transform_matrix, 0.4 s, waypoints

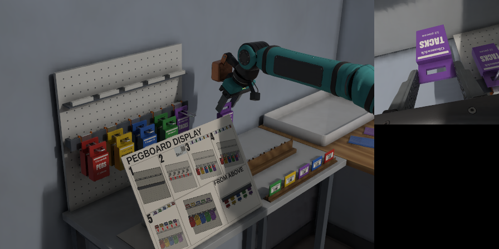R 789 38 1065, 49 7 -87, -15 99 0, 53. Camera -416 1041 1672, 75 -53 -40, -57 -82 0
matrix: -0.858 -0.147 0.493 0.789 -0.129 0.989 0.070 0.038 -0.498 -0.004 -0.867 1.065; gripper: 0.053

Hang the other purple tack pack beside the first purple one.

matrix: -0.857 -0.148 0.493 0.766 -0.129 0.989 0.074 0.123 -0.499 0.000 -0.867 1.125; gripper: 0.046
